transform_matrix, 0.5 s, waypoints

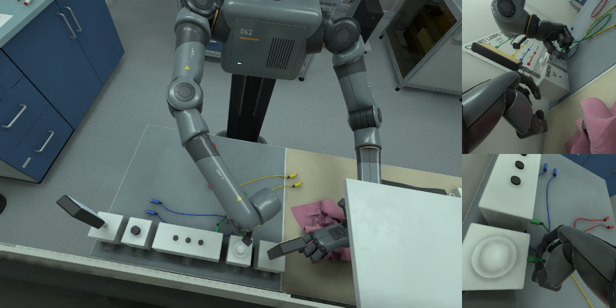R 615 -1 28, 24 33 -91, -44 -80 -40, 0, tips 17 33 108, 25 54 109, 6 45 63, -14 43 56. L 679 199 74, 50 -27 -82, -20 89 -41, 11, tips 17 -27 108, 26 -66 109, 6 -44 75, -13 -40 67. Base. Camera 782 -77 793, -51 1 -86, -10 99 7
right matrix: 0.867 -0.438 0.238 0.615 -0.496 -0.804 0.329 -0.001 0.047 -0.403 -0.914 0.028; gripper: 0.000; thumb: 0.017 0.033 0.108; index: 0.025 0.054 0.109; middle: 0.006 0.045 0.063; ring: -0.014 0.043 0.056
left matrix: -0.842 -0.202 0.500 0.679 -0.373 0.888 -0.269 0.199 -0.390 -0.413 -0.823 0.074; gripper: 0.011; thumb: 0.017 -0.027 0.108; index: 0.026 -0.066 0.109; middle: 0.006 -0.044 0.075; ring: -0.013 -0.040 0.067
base: 0.000 0.000 0.000

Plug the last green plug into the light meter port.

right matrix: 0.866 -0.438 0.240 0.630 -0.497 -0.803 0.329 -0.002 0.048 -0.404 -0.913 0.029; thumb: 0.022 0.048 0.100; index: 0.024 0.040 0.100
left matrix: -0.842 -0.202 0.500 0.678 -0.372 0.888 -0.269 0.199 -0.390 -0.413 -0.823 0.074; gripper: 0.010; thumb: 0.017 -0.027 0.107; index: 0.026 -0.065 0.109; middle: 0.006 -0.044 0.074
